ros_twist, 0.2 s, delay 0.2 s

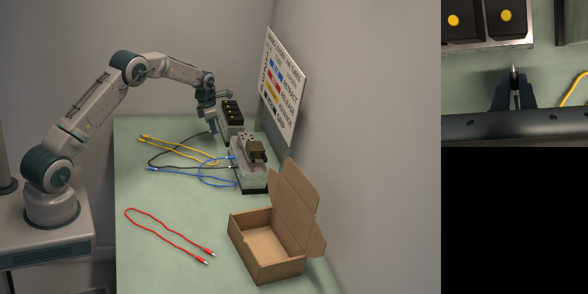R 681 300 919, 27 -5 -96, -15 -99 1, 12. Base. Camera 66 -1159 1913, 34 76 -56, 93 -34 10

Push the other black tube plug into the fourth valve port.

twist: {linear: {x: 0.038, y: -0.005, z: -0.002}, angular: {x: 0.00, y: 0.00, z: 0.00}}
gripper: {position: 0.000}
cmd_vel: {linear: {x: 0.000, y: 0.000}, angular: {z: 0.00}}
